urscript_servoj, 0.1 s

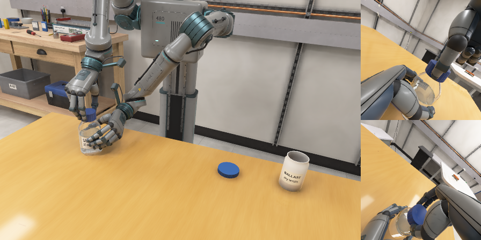R joints 143 -3 12 108 78 17 -75, 582 -118 138, 1 1 -100, 99 -12 1, 40, tips 14 15 122, 24 70 123, 5 70 123, -8 29 64, -17 31 56. L joints 96 -6 38 92 -13 84 12, 579 -119 58, 60 -70 -38, -77 -64 -2, 61, tips 18 -9 123, 22 -86 123, 4 -85 124, -13 -84 119, -28 -78 107. Torso joints 801. Camera 1238 330 507, -87 -20 -45, -25 97 6
servoj([2.4907, -0.0482, 0.2125, 1.8847, 1.3651, 0.2991, -1.3015]) # right
rq_move(144) # right
set_thumb([0.014, 0.015, 0.122]) # right
set_index([0.024, 0.070, 0.123]) # right
set_middle([0.005, 0.070, 0.123]) # right
set_ring([-0.008, 0.029, 0.064]) # right
set_little([-0.017, 0.031, 0.056]) # right
servoj([1.6764, -0.1063, 0.6571, 1.5999, -0.2303, 1.4609, 0.2030]) # left
rq_move(87) # left
set_thumb([0.018, -0.009, 0.123]) # left
set_index([0.022, -0.086, 0.123]) # left
set_middle([0.004, -0.085, 0.124]) # left
set_ring([-0.013, -0.084, 0.119]) # left
set_little([-0.028, -0.078, 0.107]) # left
set_torso([0.801])

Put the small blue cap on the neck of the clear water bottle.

servoj([2.4768, -0.0522, 0.2121, 1.8748, 1.3765, 0.2951, -1.3178]) # right
rq_move(121) # right
set_thumb([0.014, 0.010, 0.122]) # right
set_index([0.023, 0.078, 0.123]) # right
set_middle([0.005, 0.078, 0.123]) # right
set_ring([-0.008, 0.029, 0.066]) # right
set_little([-0.017, 0.031, 0.057]) # right
servoj([1.6681, -0.1037, 0.6546, 1.5971, -0.2317, 1.4521, 0.2086]) # left
rq_move(128) # left
set_thumb([0.015, -0.046, 0.112]) # left
set_index([0.021, -0.071, 0.123]) # left
set_middle([0.005, -0.061, 0.119]) # left
set_ring([-0.012, -0.079, 0.119]) # left
